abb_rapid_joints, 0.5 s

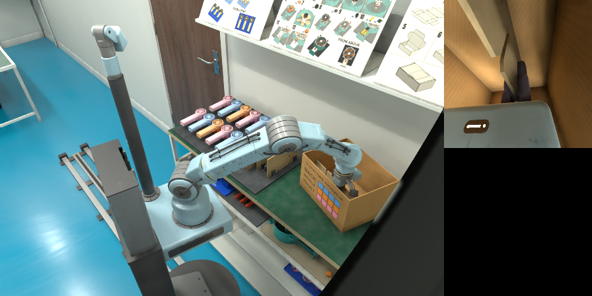R joints 39 52 28 86 -45 58 -102, 603 -224 71, 0 0 -100, -100 8 0, 2. Torso joints 530. Base. Camera -178 -881 1085, 32 71 -63, 89 -46 -7
MoveAbsJ [39.1,51.6,28.1,86.1,-44.8,58.0,-101.8], vmax, fine, tool0;
g_MoveTo 1.9;
Set_torso [530.1];
Set_base [0.0,0.0,0.0];

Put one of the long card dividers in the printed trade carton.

MoveAbsJ [39.4,51.4,28.1,87.0,-44.7,57.2,-101.3], vmax, fine, tool0;
g_MoveTo 17.2;
